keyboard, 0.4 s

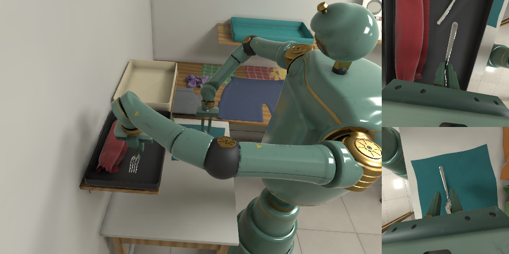R 127 933 997, -2 90 -45, -100 0 3, 22. L -136 646 590, 2 97 22, 100 0 -9, 6. Base. Camera 1028, 4 68 73, 100 -5 0

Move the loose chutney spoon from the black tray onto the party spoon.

R> a12 r76 s34 i3 e1 L> d17 r11 s9 x1
